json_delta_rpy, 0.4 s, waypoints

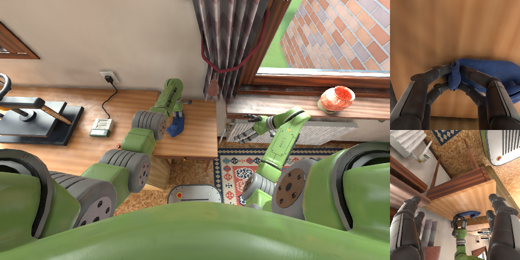R 438 -271 872, 26 48 -84, -87 50 1, 126, tips 18 -74 147, 18 74 147, -18 74 147, -18 -74 147. L 617 95 755, 0 0 -100, -100 0 0, 11, tips 18 14 145, 18 -13 145, -18 -14 145, -18 11 144. Base. Camera 95 -2 1546, 45 -1 -89, -2 -100 0

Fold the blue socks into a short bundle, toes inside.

{"right": {"position": {"x": 0.5, "y": 0.1, "z": -0.2}}, "left": {"position": {"x": -1.4, "y": -0.5, "z": -2.5}, "rotation": {"roll": 0.1, "pitch": 0.1, "yaw": 0.0}, "grip": 0.00, "thumb": {"thumb_x": -0.1, "thumb_y": -18.3, "thumb_z": -7.3}, "index": {"index_x": 0.0, "index_y": 25.1, "index_z": -12.7}, "middle": {"middle_x": 0.0, "middle_y": 26.2, "middle_z": -12.2}, "ring": {"ring_x": 0.0, "ring_y": -24.1, "ring_z": -11.6}}}
